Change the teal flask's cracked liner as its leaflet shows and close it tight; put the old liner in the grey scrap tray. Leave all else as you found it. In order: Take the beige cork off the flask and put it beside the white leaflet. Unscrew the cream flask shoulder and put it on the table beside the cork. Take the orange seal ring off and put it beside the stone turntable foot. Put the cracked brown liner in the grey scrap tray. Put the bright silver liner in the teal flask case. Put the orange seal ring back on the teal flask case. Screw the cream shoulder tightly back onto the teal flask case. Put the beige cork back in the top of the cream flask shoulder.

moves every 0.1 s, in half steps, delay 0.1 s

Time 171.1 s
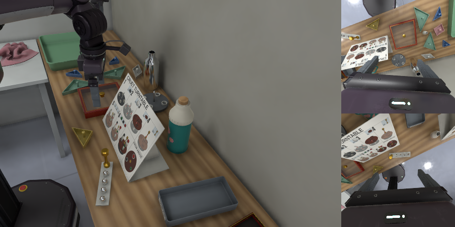C540 R451619408500600500511500401110e396548357 L428609527500600500489500599110e353540530

B533474525
B537470528
L498498498 B541467531
B544465534
B546464536
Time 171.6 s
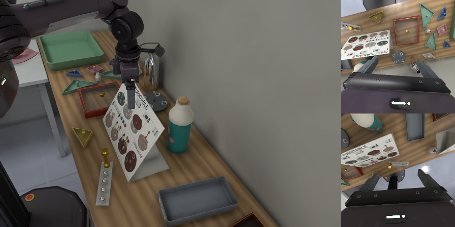C540 R474620408500600500521500402110e424548352 L440609525500600500479500598110e364540520

B547463536
B547463536
B546464535
B544466534
B541468531
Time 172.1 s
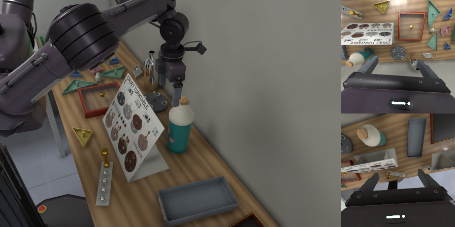C540 R508620414500600500536500407110e463548351 L456609524500600500464500593110e379540509

B537471528
B531475524
B526479520
B520483516
B513489511
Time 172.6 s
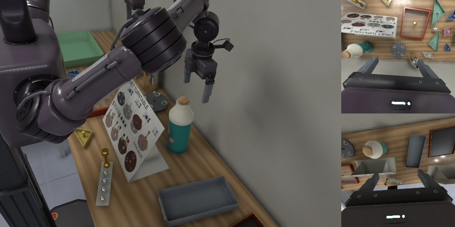C540 R528620421500600500544500410110e491548354 L466609525500600500456500590110e391540503

B506495505
hold
hold
hold
hold
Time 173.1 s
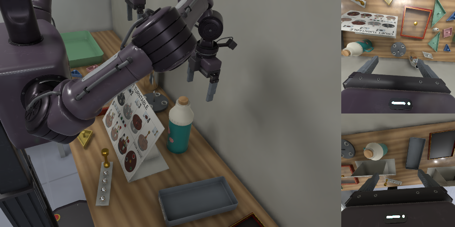C540 R530620422500600500546500411110e497548354 L466609525500600500454500589110e394540501

hold
hold
hold
hold
R497500496501498498500 L495498497500500500460
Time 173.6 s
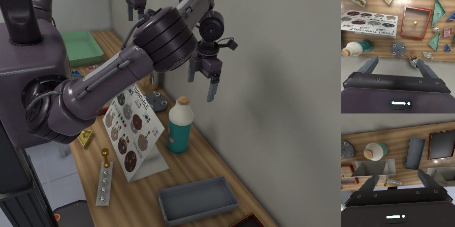C540 R531620422500600500546500411110e497548355 L467609525500600500454500589110e394540501

R503510499505492494500e501500489 L488496505499498497460e494498499
R509524500511482488500e500500469 L477494513497494492460e472496497
R513538500519472481500e508514446 L458490525494488486461e439500500
R514548503525464474500e521536430 L438486537491482478500e416514510
R512550506527460474500 L424482546489480474500e401526509
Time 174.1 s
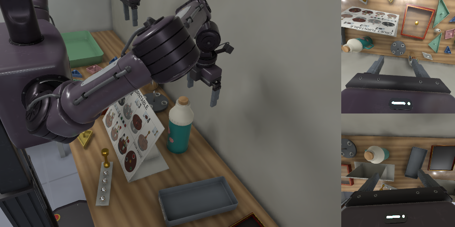C540 R533627423511599511560503420110e497549347 L460608531508600497449507585071e386539501

R511550508529460475500 L420484551488478471500e402530503
R513552509530460477500 L428494548484480469500e407538501
R513554509532460478500 L442508538479484467500e416552506
R511556510534460482500e510578429 L463530519472490463500e420584524
R506556510535460484500e508592432 L488548498468498458500e431612538
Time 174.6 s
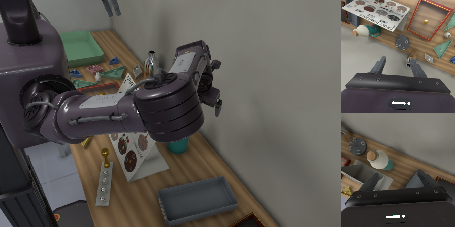C540 R537642426521587545587504451110e501563326 L441607543540590484441539571068e357550503

R504556509534460486500e502592440 L518554478468508461500
R503556508536460487500e497586453 L544548460473516466500
R502560505536462492500e498576470 L567538445477522470500
R500560504535464493500 L581530436482526475500
R496558507534464495500 L582526430486526479500
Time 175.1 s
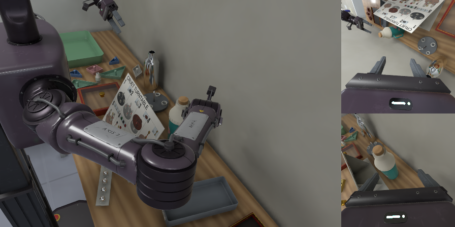C540 R537658429507565576599504487110e501586311 L452620534562564454470573561068e347578513

R493556510533468497500 L577518430490526481500e565598549
R491552509528474499500 L564508434494524486500
R490548506524476501500 L555502438498524490500
R490546506524478501500 L553500433500524491500e586566525
R489552508523478503500 L561500421503528490500e581528517
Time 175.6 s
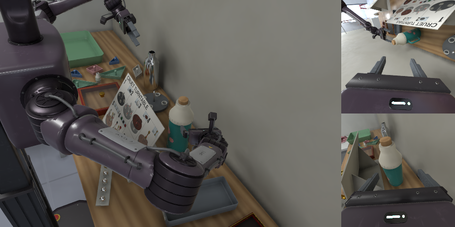C540 R536673432484542589599503516110e505598316 L472624516556551435496580560068e366604525

R486556509525478504500 L565500414505530491500e589514515
R486558511527478505500 L567502411506532492500e592500510
R488552510524480506500 L562508411512532495500e592486505
R490538506516486504500 L555510411516532495500e593474503
R492522503510492503500 L551512411519534494500e596462498
